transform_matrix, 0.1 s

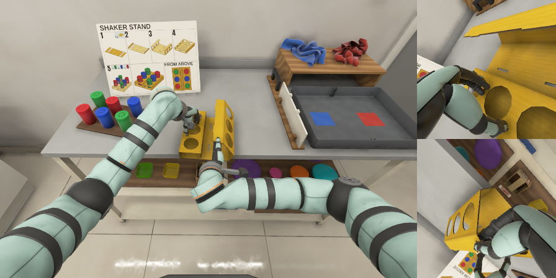R 520 -30 915, 96 -7 26, 26 0 -97, 0, tips 13 33 104, 17 43 106, 5 42 103. L 629 60 868, 0 0 -100, -90 45 -1, 55, tips 12 -6 104, 18 -75 105, 4 -74 105. Base. Head 0 42. Camera 136 0 1369, 66 0 -75, 0 -100 0
right matrix: -0.071 0.261 0.963 0.520 -0.997 -0.004 -0.073 -0.030 -0.015 -0.965 0.260 0.915; gripper: 0.000; thumb: 0.013 0.033 0.104; index: 0.017 0.043 0.106; middle: 0.005 0.042 0.103
left matrix: -0.446 -0.895 0.005 0.629 -0.895 0.446 -0.002 0.060 0.000 -0.005 -1.000 0.868; gripper: 0.055; thumb: 0.012 -0.006 0.104; index: 0.018 -0.075 0.105; middle: 0.004 -0.074 0.105
base: 0.000 0.000 0.000
head: -0.001 0.733

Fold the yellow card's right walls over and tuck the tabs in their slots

right matrix: -0.069 0.242 0.968 0.523 -0.976 -0.219 -0.014 -0.031 0.209 -0.945 0.252 0.909; thumb: 0.019 0.072 0.078; index: 0.015 0.016 0.088; middle: 0.004 0.033 0.098
left matrix: -0.445 -0.895 -0.003 0.629 -0.895 0.445 0.001 0.062 0.000 0.003 -1.000 0.857; gripper: 0.058; thumb: 0.013 -0.005 0.105; index: 0.018 -0.074 0.105
